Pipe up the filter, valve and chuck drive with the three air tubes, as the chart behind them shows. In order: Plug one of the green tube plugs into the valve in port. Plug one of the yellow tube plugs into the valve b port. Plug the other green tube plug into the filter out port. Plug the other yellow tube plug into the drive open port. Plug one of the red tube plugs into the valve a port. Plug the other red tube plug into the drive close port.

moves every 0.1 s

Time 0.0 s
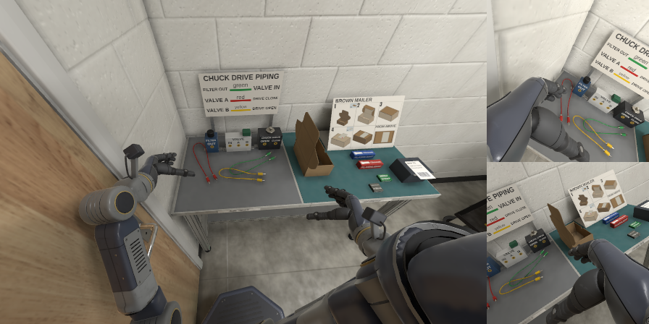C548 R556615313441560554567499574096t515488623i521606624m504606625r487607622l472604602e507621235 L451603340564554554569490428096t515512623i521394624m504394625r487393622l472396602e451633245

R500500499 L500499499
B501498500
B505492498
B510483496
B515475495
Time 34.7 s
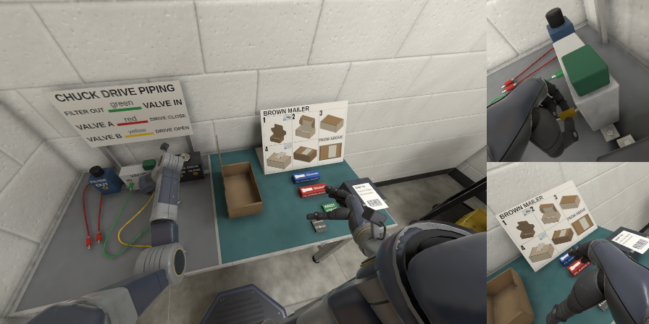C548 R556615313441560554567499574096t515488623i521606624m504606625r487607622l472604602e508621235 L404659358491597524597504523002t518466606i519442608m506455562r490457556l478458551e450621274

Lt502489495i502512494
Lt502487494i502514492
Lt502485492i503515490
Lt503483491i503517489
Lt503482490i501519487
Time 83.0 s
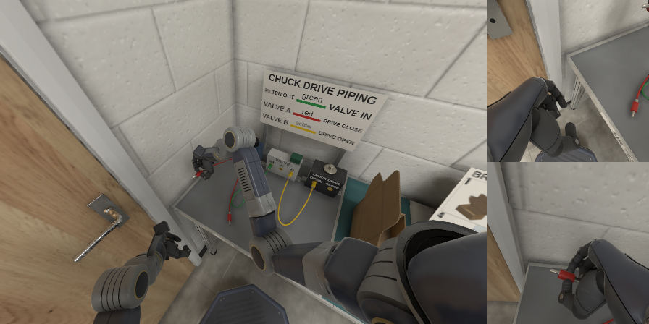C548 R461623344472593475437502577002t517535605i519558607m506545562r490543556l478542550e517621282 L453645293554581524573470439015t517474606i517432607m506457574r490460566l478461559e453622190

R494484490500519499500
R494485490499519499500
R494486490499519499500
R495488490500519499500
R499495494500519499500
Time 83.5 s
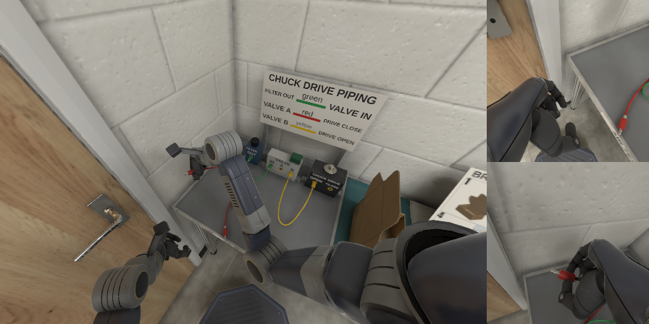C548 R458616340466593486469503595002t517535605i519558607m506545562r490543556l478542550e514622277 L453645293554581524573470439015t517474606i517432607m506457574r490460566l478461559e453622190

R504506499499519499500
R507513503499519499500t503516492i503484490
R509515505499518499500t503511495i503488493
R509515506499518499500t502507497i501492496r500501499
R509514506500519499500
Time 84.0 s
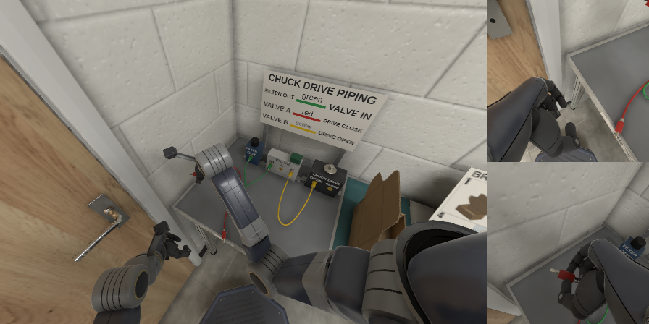C548 R461623343464593497504505600002t518534606i518558608m506545562r490543555l478542550e516625272 L453645293554581524573470439015t517474606i517432607m506457574r490460566l478461559e453622190

R508514506500519499500
R509514506499519500500i502491495r500500501
R510513507499519500500
R510512508499519499500
R511512508499519499500e494498497
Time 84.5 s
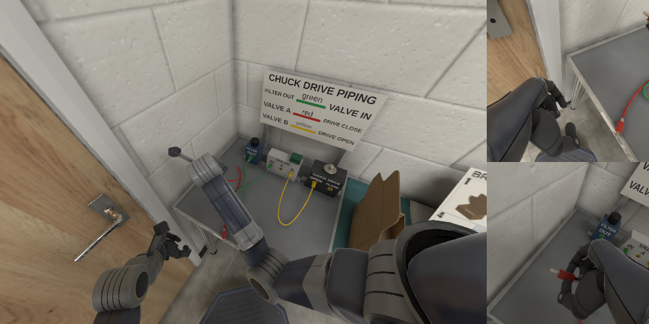C548 R466631348466594508540507591003t518534606i519558608m506545562r490543556l478542550e516625270 L453645293554581524573470439015t517474606i517432607m506457574r490460566l478461559e453622190

R511511508499519500500
R511509509500519500500
R512508510500519500500
R513507510499519500500
R513505510499519500500
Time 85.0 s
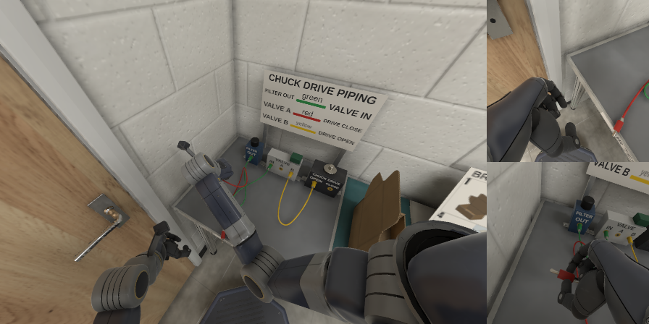C548 R473635354471594518570508571003t518534606i519558608m506545562r490543556l478542550e512623270 L453645293554581524573470439015t517474606i517432607m506457574r490460566l478461559e453622190

R514504510499519500500
R515504510499519500500
R515503508499519500500
R515503507499519500500
R517504506499519500500
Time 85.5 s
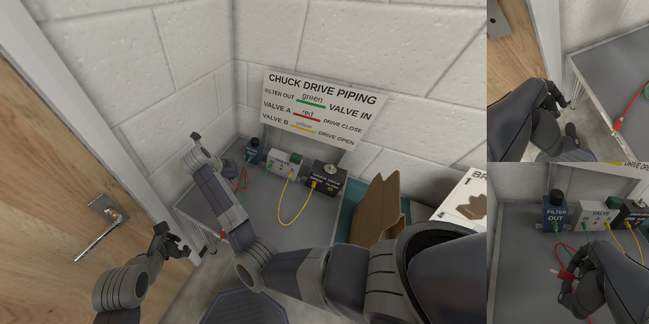C548 R481638359479594526591509541003t518534606i519558608m506545562r490543556l478542550e508619275 L453645293554581524573470439015t517474606i517432607m506457574r490460566l478461559e453622190

R518504504499518501500
R517503503500518501500
R518503502500519500500
R518504501499519500500
R517504500499519501500
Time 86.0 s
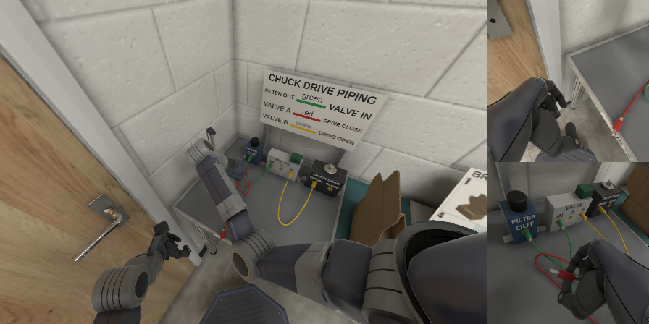C548 R491640361488594531599510506003t518534606i519558608m506545562r490543556l478542550e506616278 L453645293554581524573470439015t517474606i517432607m506457574r490460566l478461559e453622190

R518504499499519501500
R518504499500519501500
R518504498500519501500
R518504497499519501500
R518503498499519501500
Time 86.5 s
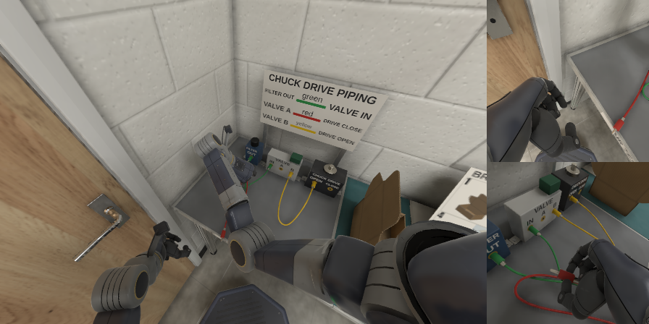C548 R501643360498595533595512470003t518534606i519558608m506545562r490543556l478542550e505613282 L453645293554581524573470439015t517474606i517432607m506457574r490460566l478461559e453622190

R517503498500519501500e496492507
R524505497500516501500e495494501
R534508496500510500500e497501494
R544513498500505500500e506509493
R549517501500502500500t502509496i501490495
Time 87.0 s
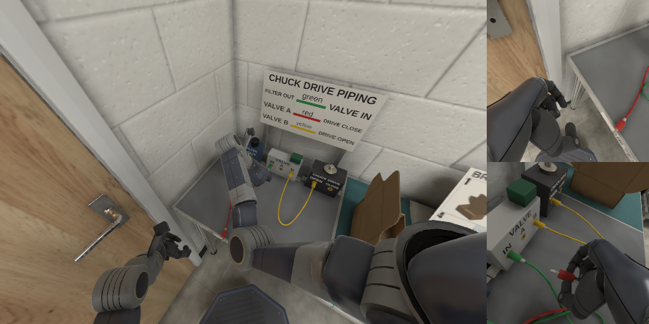C548 R519648360504595532586513451003t518534606i519558608m506545562r490543556l478542550e504613282 L453645293554581524573470439015t517474606i517432607m506457574r490460566l478461559e453622190

R546520506t502508496i501491495
R537521510
R527519512
R519516512t501510496i502489494
R512511508t501512495i503488493
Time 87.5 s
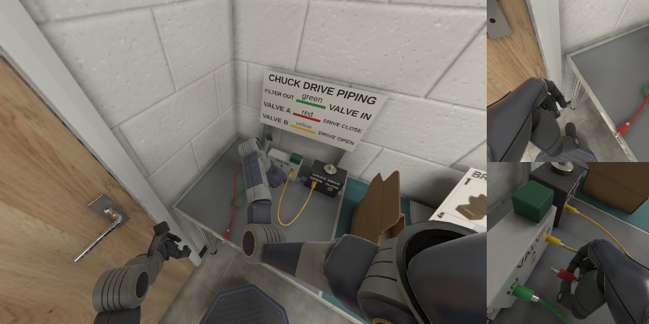C548 R535659365504595532586513450003t519534606i518558608m506545562r490543556l478542550e512617285 L453645293554581524573470439015t517474606i517432607m506457574r490460566l478461559e453622190

R505504503t501511495
Rt501509496i501490494r500500499
Rt501507497
hold
hold
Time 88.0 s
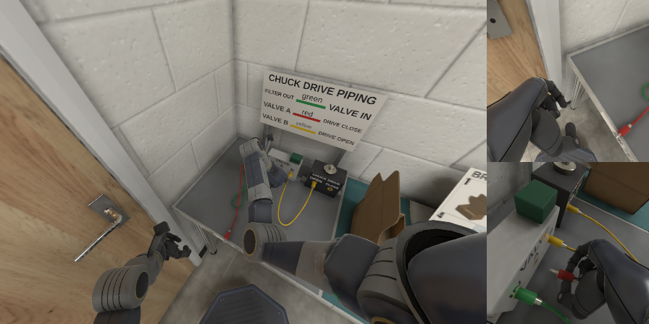C548 R536659366504595532586513451003t519534606i520558608m506545562r490543555l478542550e513617285 L453645293554581524573470439015t517474606i517432607m506457574r490460566l478461559e453622190

Ri500491495
hold
hold
hold
hold
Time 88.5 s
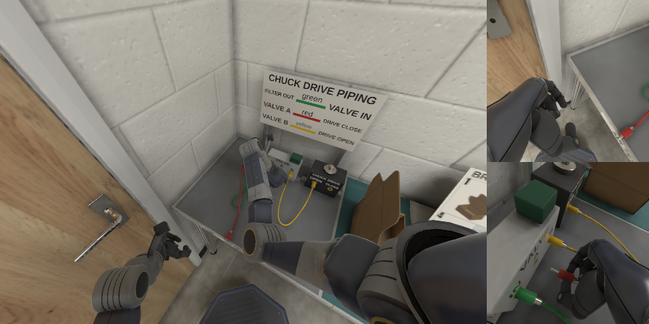C548 R536659366504595532586513451003t519534606i518558608m506545562r490543555l478542550e513617285 L453645293554581524573470439015t517474606i517432607m506457574r490460566l478461559e453622190

hold
hold
hold
hold
hold
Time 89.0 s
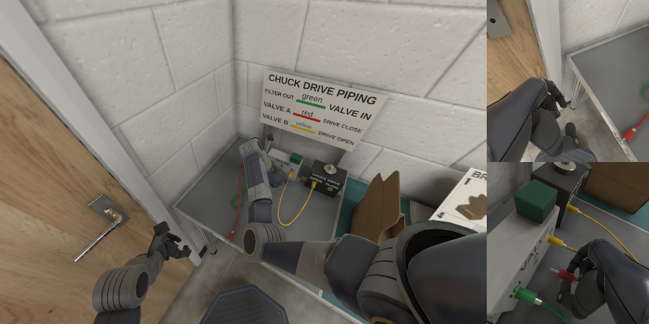C548 R536659366504595532586513451003t519534606i518558608m506545562r490543555l478542550e513617285 L453645293554581524573470439015t517474606i517432607m506457574r490460566l478461559e453622190

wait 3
Rt501507497i502493496
Rt500505498i501494497
Rt500504499i501496498
Rt500502499i500496498m500500501r500500501l501500501
Ri501497498m500500502r500499502l501499501
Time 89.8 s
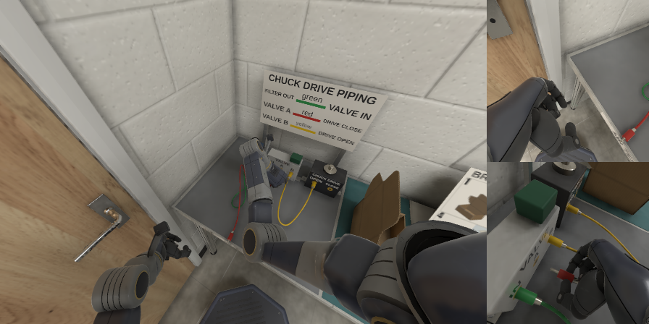C548 R536659366504595532586513451004t519533606i518558608m506545563r490543556l478542551e513617285 L453645293554581524573470439015t517474606i517432607m506457574r490460566l478461559e453622190

Ri500497498m500499503l501499502
Rt499502499m500499503r500499502l501499502
Rt500503498i501495497m500500501l500500501
Rr500500499
Rm500501498l500501499
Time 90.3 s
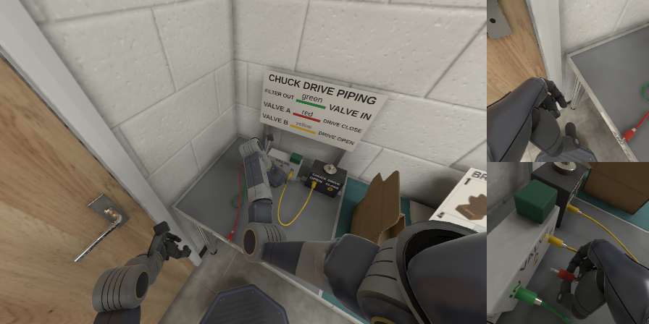C548 R536659366504595532586513451003t519533606i519559608m506545565r490542558l478541552e513617285 L453645293554581524573470439015t517474606i517432607m506457574r490460566l478461559e453622190

Rr500501498
Rt499503499
hold
R501500500
R504500504502501499500
R507499509503501498500
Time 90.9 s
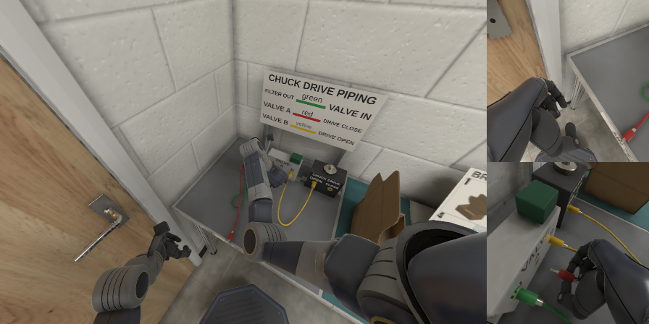C548 R536659367505594533586513450003t518534606i519559608m506545564r490543556l478542551e513617286 L453645293554581524573470439015t517474606i517432607m506457574r490460566l478461559e453622190

R508499513
R508499513501500500500
R507499510
R505500506
R502499503
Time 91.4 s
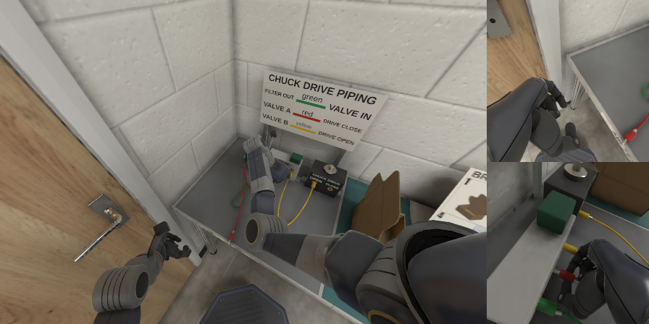C548 R540659373506594535586513450003t518534606i519559608m506545564r490543556l478542551e514614291 L453645293554581524573470439015t517474606i517432607m506457574r490460566l478461559e453622190

Rt501504498i501494497m500500499
Rt501505498i501493497l500500499
Rt501506497i501492496
Rt502509496i502489494
R502500502t503516491i504483489m500500501r500500501l501500501
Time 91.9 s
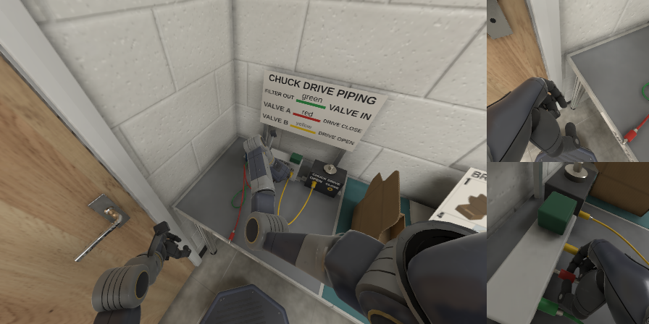C548 R540659373506594535586513450003t518534605i518558607m506545563r490543556l478542551e514614291 L453645293554581524573470439015t517474606i517432607m506457574r490460566l478461559e453622190

R503499503t503522487i505478485
R503499504r499500500
R503499504
R503498504m500500499r500500499l500500499
R503498505
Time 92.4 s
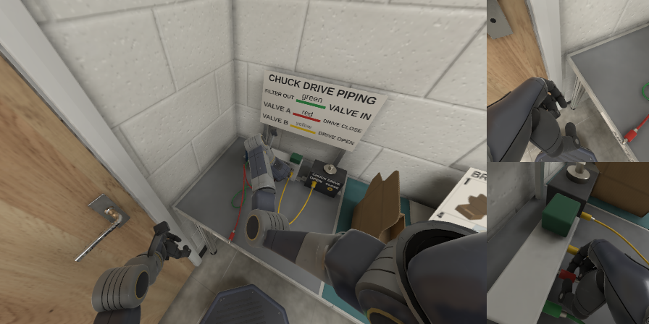C548 R541659374506594535585513450001t517535605i518558607m506545563r489543557l478542551e515613293 L453645293554581524573470439015t517474606i517432607m506457574r490460566l478461559e453622190

R504498507
R504498508
R505498509
R506498511
hold
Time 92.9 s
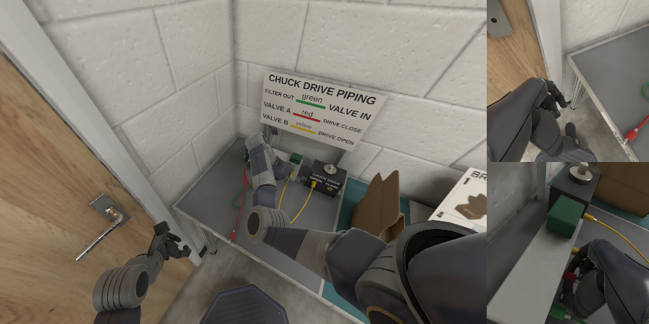C548 R542659376506594534585513449001t516536605i518558607m506545563r490543556l478542551e515612295 L453645294554581524573470439015t517474606i517432607m506457574r490460566l478461559e453622191

R504497508
hold
hold
R505498508
R504499508
R503499505
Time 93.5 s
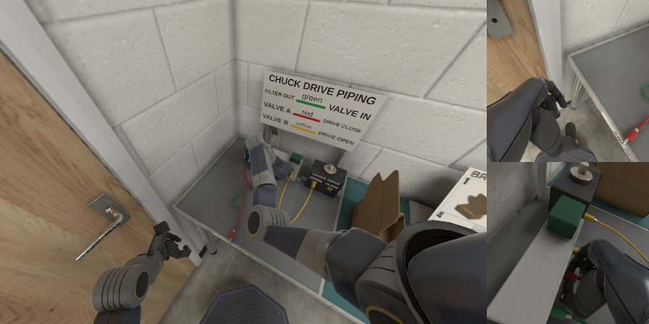C548 R542659377506594534585513449001t516536605i518558607m506545563r490543556l478542551e516612296 L453645294554581524573470438015t517474606i517432607m506457574r490460566l478461559e453622191

R501499501
R500499498
R499499496
R499499497500500500500t503522487
Rt502520488i504479486
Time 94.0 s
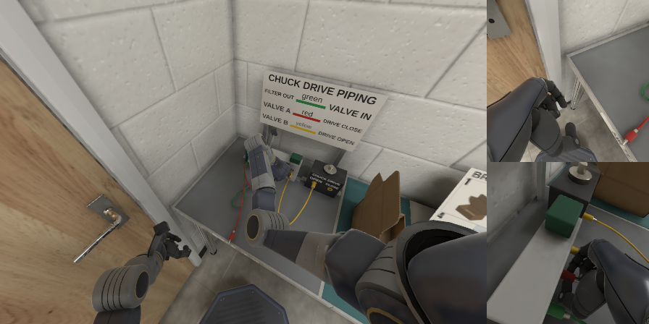C548 R541659375507593535586513450001t518535605i518558608m506545563r490543556l478542551e515613292 L453645293554581524573470439015t517474606i517432607m506457574r490460566l478461559e453622190

Rt502516491i504483490m500500499r500501499
Rt501514492i503485491
Rt501512494i502487493r500500499
Rt500504498i501495498m500500501r500499500
R500499499t500499500i499500500m500500501
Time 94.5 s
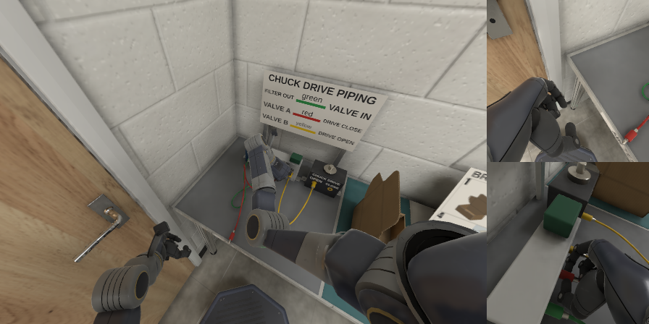C548 R541659375506593535585513450003t519534606i521559609m507545562r490543556l478542551e515613293 L453645293554581524573470439015t517474606i517432607m506457574r490460566l478461559e453622190

Rt499498500i497502499
R501500500t499497501i499502499
R501500500t499496501i499503499
R501497499t500496500i499505499m500499505r500499502l501498502
R498486493t500498499i499505499m500499506r500498506l501498505
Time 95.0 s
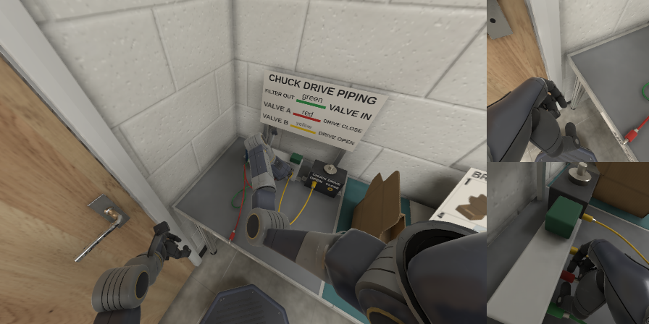C548 R541658375507594535586513450010t518529606i518563607m507544565r490542557l479541552e515613293 L453645293554581524573470439015t517474606i517432607m506457574r490460566l478461559e453622190

R495476487500499500500i499504500m500500506r500499505l500499504
R493478485500492500500i499501500m500500506r500498504l499501504
R492485486500485500500t500500501i500499501m500500505r500499505l500499504
R492491486500482499500m500499504l501499504e500514476
R492494487500482499500i500499500
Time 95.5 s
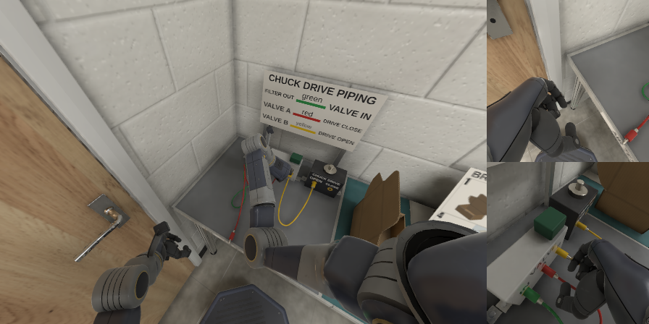C548 R537649367499594535595512470010t518529607i518565608m507543573r490540565l479539559e513619283 L453645293554581524573470439015t517474606i517432607m506457574r490460566l478461559e453622190

R492496487500482499500
R492497487500481499500m500500501
R491498486500481499500
R491499486501482500500
R491499487501482500500
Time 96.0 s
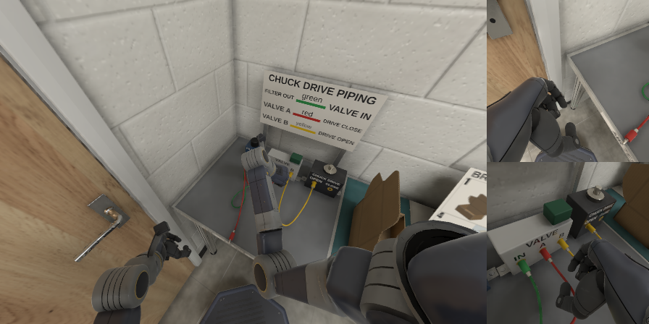C548 R531648360488593534599511505010t518529607i518565608m507543574r490540565l479539559e519627270 L453645293554581524573470439015t517474606i517432607m506457574r490460566l478461559e453622190

R491500487500481499500
R491500487500481499500
R491500487500482500500
R492500487501482500500
R491500487501481499500
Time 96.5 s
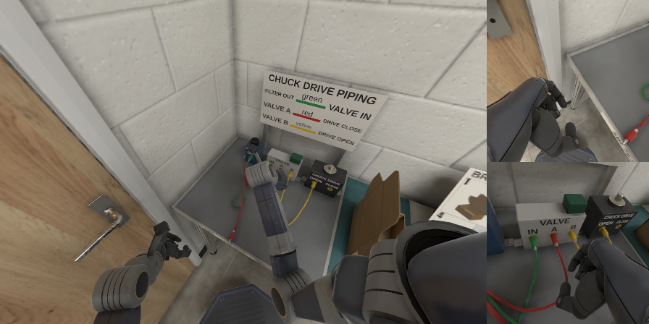C548 R525648353478593529591509540010t518529607i518565608m507543574r490540565l479539559e529632260 L453645293554581524573470439015t517474606i517432607m506457574r490460566l478461559e453622190

R491500487500481499500
R491499487500481500500
R491500487501481500500
R491500487501482500500
R491500487501482500500
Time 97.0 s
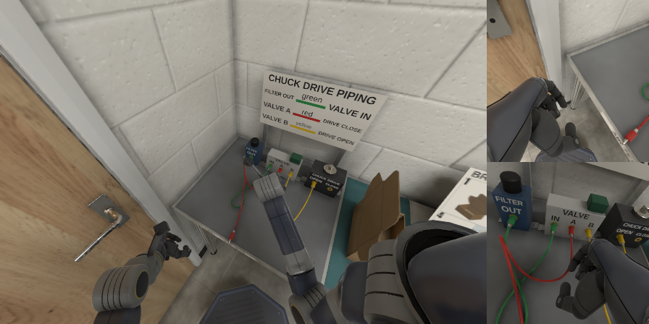C548 R520648347471593520572508569010t518529607i518565608m507543574r490540566l479539559e541635253 L453645293554581524573470439015t517474606i517432607m506457574r490460566l478461559e452622190

R490500487501481500500
R490500487501481500500
R491499487501481500500
R491499487500481500500
R491500487500482500500
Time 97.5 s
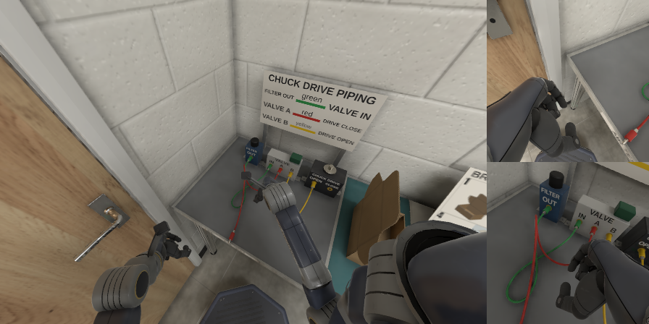C548 R514648339466593509542507590010t518529607i518565608m507543574r490540565l479539559e550635247 L453645293554581524573470439015t517474606i517432607m506457574r490460566l478461559e452622190

R490500488501482500500
R490500488501481500500
R491500487501481500500
R491500487501482501500
R490500487501482501500
